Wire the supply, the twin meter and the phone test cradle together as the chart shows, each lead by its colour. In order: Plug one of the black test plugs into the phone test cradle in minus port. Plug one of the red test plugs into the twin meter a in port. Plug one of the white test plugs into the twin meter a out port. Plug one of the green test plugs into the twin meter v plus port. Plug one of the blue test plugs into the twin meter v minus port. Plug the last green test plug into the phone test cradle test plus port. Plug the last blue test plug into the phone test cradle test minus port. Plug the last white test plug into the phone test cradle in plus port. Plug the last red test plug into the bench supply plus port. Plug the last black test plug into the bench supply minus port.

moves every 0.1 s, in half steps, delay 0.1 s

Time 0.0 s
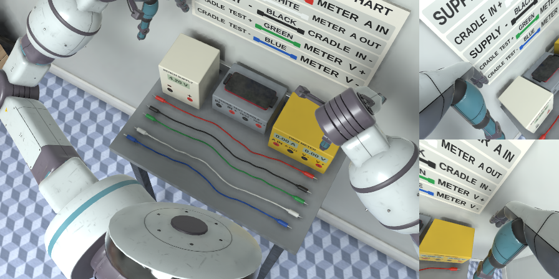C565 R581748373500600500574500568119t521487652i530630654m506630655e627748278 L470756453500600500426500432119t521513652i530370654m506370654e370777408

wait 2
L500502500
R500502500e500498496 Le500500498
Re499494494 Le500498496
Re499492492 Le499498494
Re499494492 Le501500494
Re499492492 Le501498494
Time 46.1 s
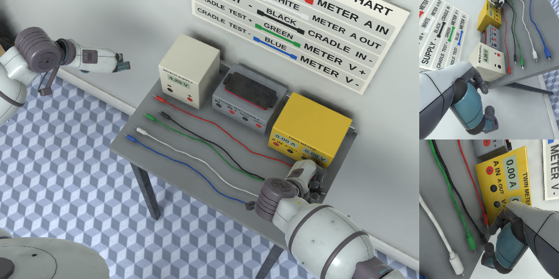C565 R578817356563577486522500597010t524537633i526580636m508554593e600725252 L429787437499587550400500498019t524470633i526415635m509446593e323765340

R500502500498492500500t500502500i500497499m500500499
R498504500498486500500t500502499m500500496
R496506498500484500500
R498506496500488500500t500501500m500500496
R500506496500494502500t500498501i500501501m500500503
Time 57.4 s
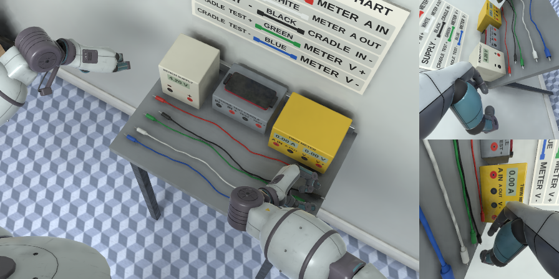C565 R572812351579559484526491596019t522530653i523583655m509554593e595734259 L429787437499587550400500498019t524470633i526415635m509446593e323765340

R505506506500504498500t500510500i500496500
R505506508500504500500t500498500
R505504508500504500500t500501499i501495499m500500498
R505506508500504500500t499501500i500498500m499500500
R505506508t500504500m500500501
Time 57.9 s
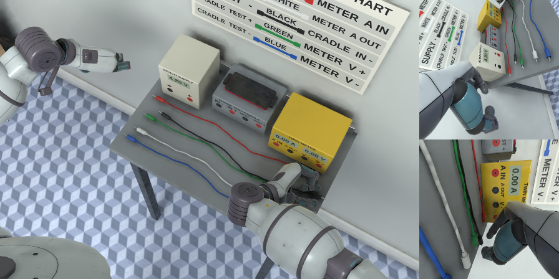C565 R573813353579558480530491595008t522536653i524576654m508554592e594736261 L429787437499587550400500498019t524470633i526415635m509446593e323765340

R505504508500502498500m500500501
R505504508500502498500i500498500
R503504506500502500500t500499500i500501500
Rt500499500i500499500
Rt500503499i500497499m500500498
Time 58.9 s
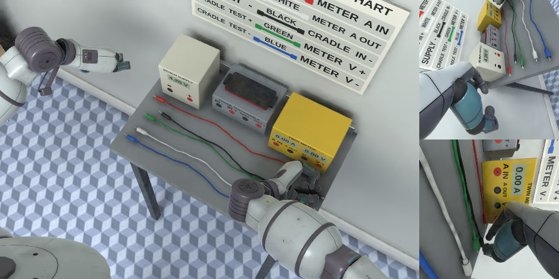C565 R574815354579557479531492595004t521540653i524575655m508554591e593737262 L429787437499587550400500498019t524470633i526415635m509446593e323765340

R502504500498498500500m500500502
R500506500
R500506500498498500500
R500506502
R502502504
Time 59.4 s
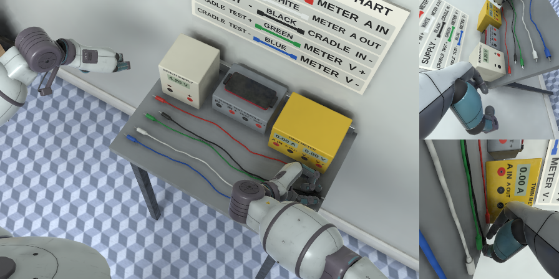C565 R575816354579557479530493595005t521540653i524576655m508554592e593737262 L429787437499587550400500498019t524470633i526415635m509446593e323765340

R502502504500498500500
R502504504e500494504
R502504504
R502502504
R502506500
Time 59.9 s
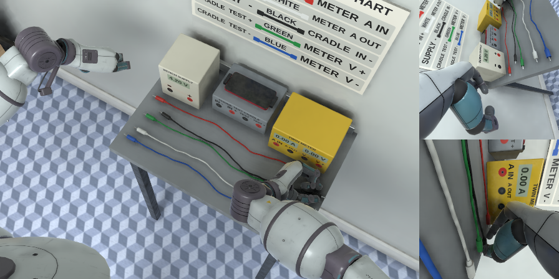C565 R575817355580557480529493596005t521540653i524577655m508554592e593736263 L429787437499587550400500498019t524470633i526415635m509446593e323765340

R500504500
R500504500
R500504500
R500506500
R500508500t502500501
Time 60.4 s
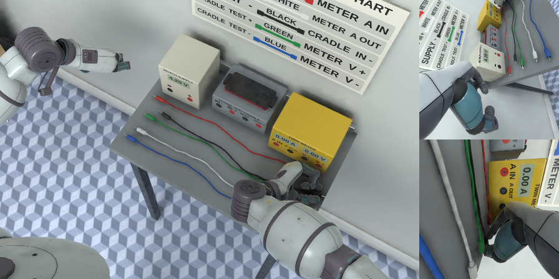C565 R575818355580557480529493595005t520540653i523577655m508554592e592737263 L429786437499587550400500498019t524470633i526415635m509446593e323765340

R502510500
R502500500t503500501
hold
Rt504499500
R500502500
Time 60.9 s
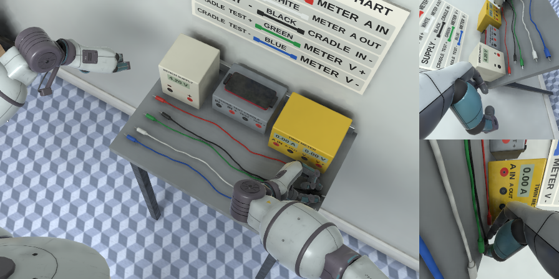C565 R575818355580557480529493595005t520540654i523577655m508554593e593737263 L429787437499587550400500498019t524470633i526415635m509446593e323765340

hold
R500502500t504500500
hold
R500504500t505500500
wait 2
R500506500
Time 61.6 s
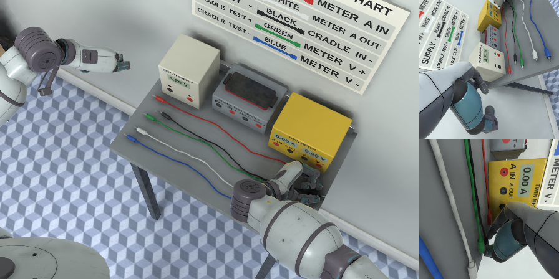C565 R575818355580557480529493596005t520540653i523577655m508554593e592737263 L429787437499587550400500498019t524470633i526415635m509446593e323765340

Rt506500500
hold
hold
hold
Rt504501501i500497500
R500504500t502504501i501495500
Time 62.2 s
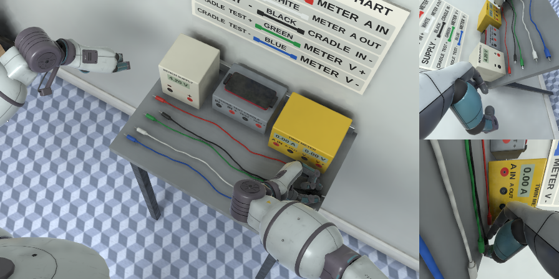C565 R575818355580557480529493596005t520539653i523577655m508554593e592737263 L429787437499587550400500498019t524470633i526415635m509446593e323765340

Rt502505500i501494500
Rt502507500i501493500
Rt501507499i501492499
Ri501491499
R502504498t501503499i501493498
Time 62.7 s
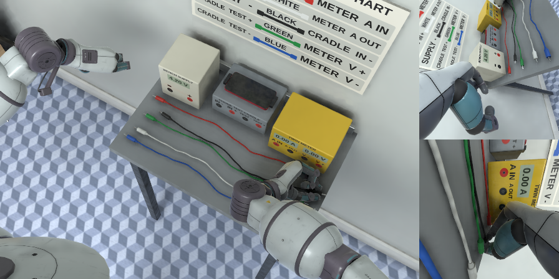C565 R575818356580557480529493596000t520545654i524573656m508554593e592737263 L429787437499587550400500498019t524470633i526415635m509446593e323765340

Rt502506498i502490496m500500497
Rt502508497i502490496m500499496
Rm500500496
Rm500500496
R500500500500500500500t501507498m500500496
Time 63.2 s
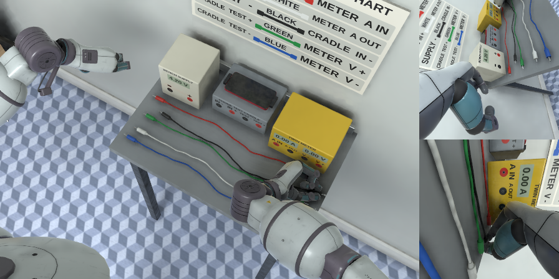C565 R575818356580557480529493595000t521545653i524571656m509554588e592737263 L429787437499587550400500498019t524470633i526415635m509446593e323765340

R500496498
R500492496m500500496
R500488496t501505499i501493498m500500496
R500490498498500500500t501503499i501494498m500501498
R500494500t501504499m500501501
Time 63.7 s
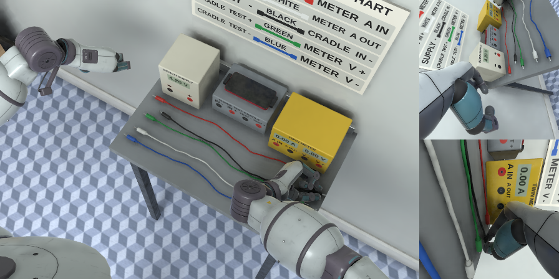C565 R575816355580557480529493596000t521545653i524571656m509554582e593736262 L429786437499587550400500498019t524470633i526415635m509446593e323765340

Rm500501502
Rm500500502
hold
R498496500
R494484503
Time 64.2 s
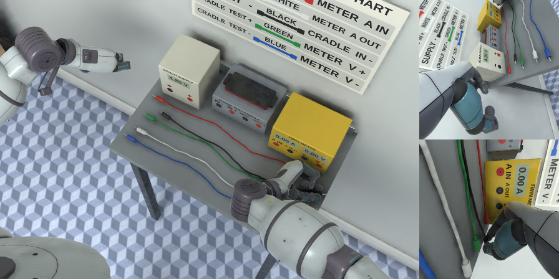C565 R575815355580557480529493596000t521544653i525571655m509554584e593736262 L429787437499587550400500498019t524470633i526415635m509446593e323765340

R488472505502498500500
R484468506
R484470506502498500500e505486506
R482474506502496500500
R481478508502494500500
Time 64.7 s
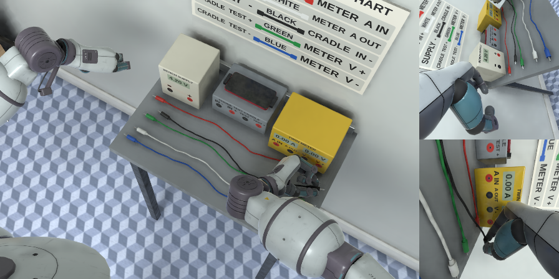C565 R571807357580557483526491596000t521544653i525571655m509554584e594733263 L429787437499587550400500498019t524470633i526415635m509446593e323765340

R477484510500490500500
R473486513500486500500
R471490511500484500500
R469490511500482500500
R467490513500480500500e502486504
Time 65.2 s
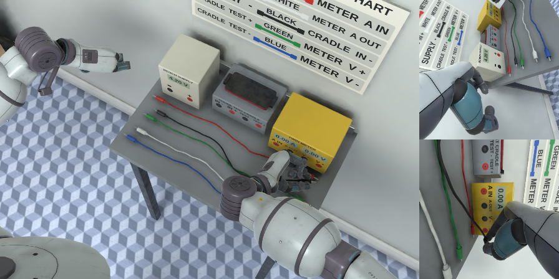C565 R564804360582557494514491599000t521544653i525570655m509554584e594732264 L429787437499587550400500498019t524470633i526415635m509446593e323765340

R465490515500480500500
R462490518500478500500
R458494518500478502500
R458490520500478502500e501490510
R454492519500476500500
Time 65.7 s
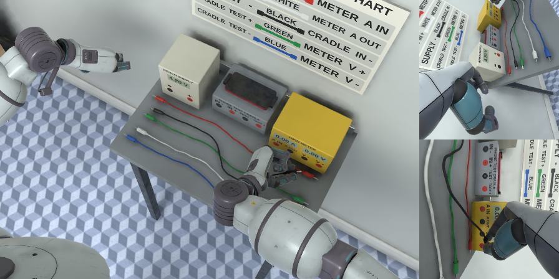C565 R553801365581557510494491599000t521544653i525570655m509554584e594729266 L429787437499587550400500498019t524470633i526415635m509446593e323765340

R452492521500474500500
R452494523500476500500i500495499m500500501e499490512
R452496523500476500500
R450500523500474502500
R450500525500474502500e499492512
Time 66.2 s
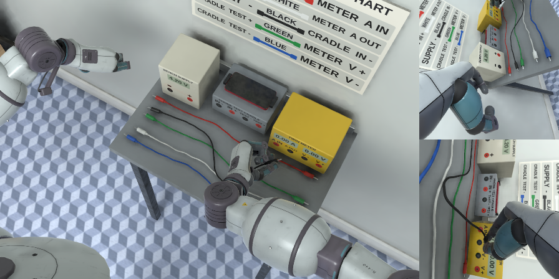C565 R540800372577557528471492595000t521544653i524571656m509554585e593728269 L429787437499587550400500498019t524470633i526415635m509446593e323765340

R452498527500474500500t502506498
R453500529500474500500t502507498i501494498m500500499
R453506529500474502500t502508498i501493498m500500498e495492515
R453506531500474502500m500501497
R455506531500474502500t501509498i501492497m500500497
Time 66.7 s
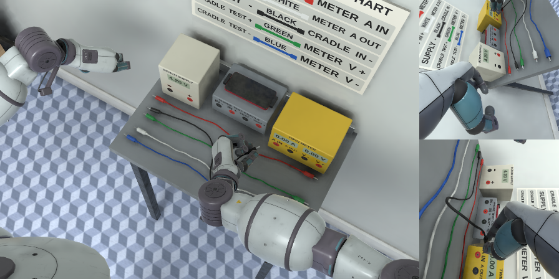C565 R526800380569557545450491586000t521545653i524571656m509555583e592726275 L429786437499587550400500498019t524470633i526415635m509446593e323765340

R457510530500474502500t501508498m500501497e496494519
R459508530500476500500m500501497
R461506532500476500500
R463506530500476502500
R467510527500478502500e493492515
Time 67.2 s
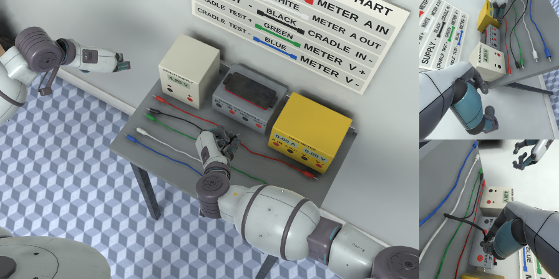C565 R515802389557557559432492573000t521545653i524571655m509556579e590725280 L429786437499587550400500498019t524470633i526415635m509446593e323765340

R470510525500480502500
R474508525500480500500
R476510522500482500500
R480508526500486500500t501507498i501493498
R482508526500490502500t501506499e490500521
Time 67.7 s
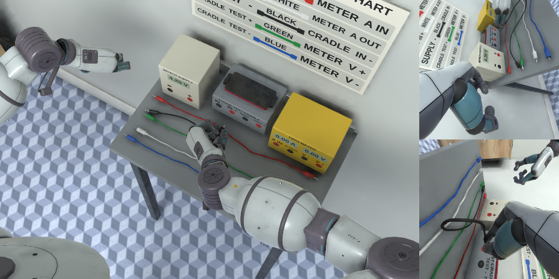C565 R507805396547557568421492561000t521545653i524571655m509556579e587724284 L429787437499587550400500498019t524470633i526415635m509446593e323765340

R485508530t501504499i501495499m500499502
R489512531500496500500t501505499m500499504
R493510535m500499504
R493512535502498500500m500500503
R495510535502498500500e482504520
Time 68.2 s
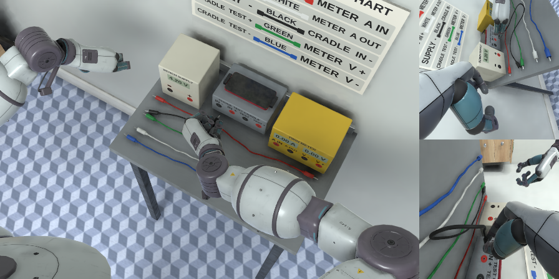C565 R504808405544557570419491558000t521544653i524571656m509555584e583726290 L429787437499587550400500498019t524470633i526415635m509446593e323765340

R495508533
R496502520500498500500
R498508504m500500501
hold
hold
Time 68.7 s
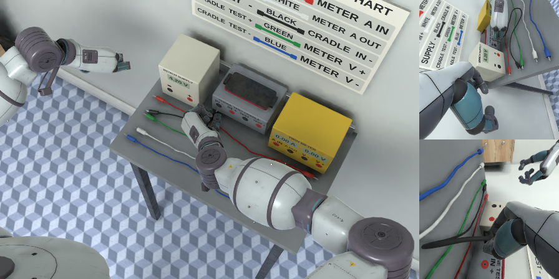C565 R504809409543556570419491557000t521544653i524571656m509555585e581726293 L429787437499587550400500498019t524470633i526415635m509446593e323765340

hold
hold
R500498502500498500500
R500498502502496500500
R500498504502496500500
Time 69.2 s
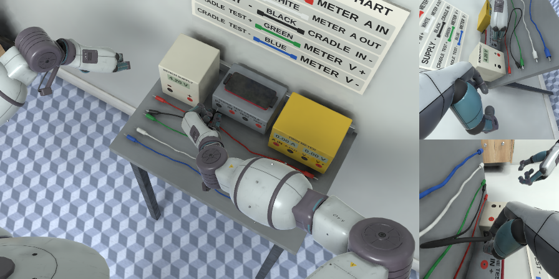C565 R503809410542556571418491556000t521544653i524571656m509555585e581726292 L429787437499587550400500498019t524470633i526415635m509446593e323765340

R500500504502496500500
R501498506502494500500
R502502504
R502500502500498500500
hold
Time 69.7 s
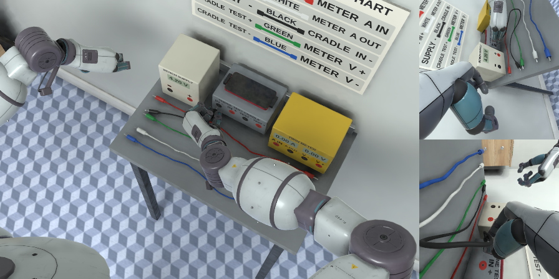C565 R504809411540555573416491553000t521544653i524571656m509555585e582726292 L429787437499587550400500498019t524470633i526415635m509446593e323765340

hold
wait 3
R502502502
R502502504
R502502504
R502500504
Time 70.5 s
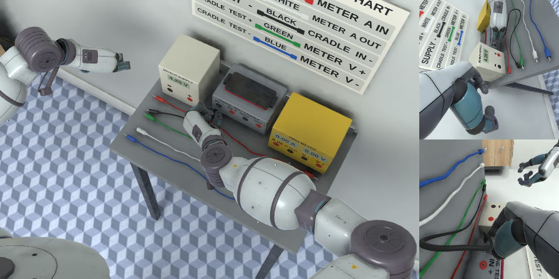C565 R504809411540555573416491553000t521544653i524571656m509555585e582726292 L429787437499587550400500498019t524470633i526415635m509446593e323765340

R502500504
R502500504
R502500504
R502500504
R502500504
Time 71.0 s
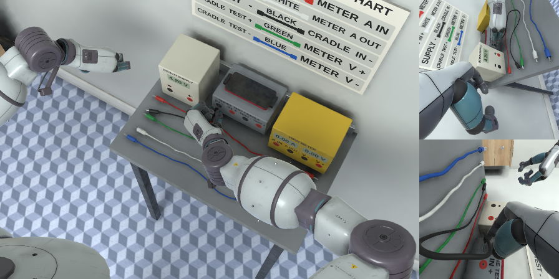C565 R505809412540555573416491553000t521544653i524571656m509555585e581726292 L429787437499587550400500498019t524470633i526415635m509446593e323765340

R502500504
R503500506
R505500506
R505500506
R505500508t501507498i501494498m500500499
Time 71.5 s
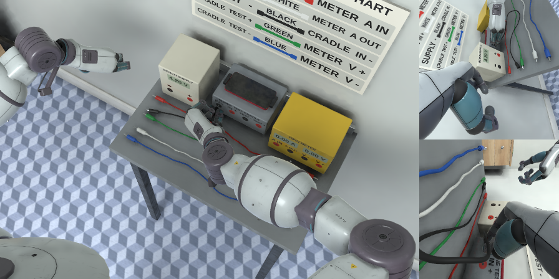C565 R505809413540555573416491553000t521544653i525571656m509555585e581726292 L429786437499587550400500498019t524470633i526415635m509446593e323765340

R505502508i501493498m500500498
R505502508t501508498m500500497
Ri501492498m500500497
R500500500m500500497
hold
